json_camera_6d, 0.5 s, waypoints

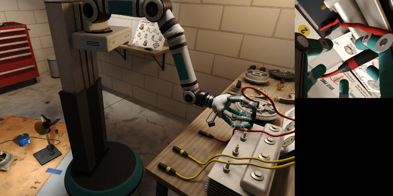R 406 68 777, 79 32 -53, 62 -34 71, 74, tips 0 -40 146, 39 -13 147, 28 39 147, -27 38 147, -37 -12 147. Base. Camera 586, 2 -88 -48
{"arm": {"position": [0.406, 0.068, 0.777], "rotation": [-0.053, 0.884, 0.465, 0.616, -0.338, 0.712], "gripper": 0.074, "thumb": [0.000, -0.040, 0.146], "index": [0.039, -0.013, 0.147], "middle": [0.028, 0.039, 0.147], "ring": [-0.027, 0.038, 0.147], "little": [-0.037, -0.012, 0.147]}, "base": [0.000, 0.000, 0.000]}

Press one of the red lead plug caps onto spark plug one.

{"arm": {"position": [0.401, 0.066, 0.779], "rotation": [-0.076, 0.876, 0.476, 0.615, -0.335, 0.714], "gripper": 0.065, "thumb": [0.000, -0.040, 0.146], "index": [0.043, -0.012, 0.148], "middle": [0.023, 0.033, 0.147], "ring": [-0.023, 0.032, 0.147], "little": [-0.038, -0.013, 0.147]}, "base": [0.000, 0.000, 0.000]}
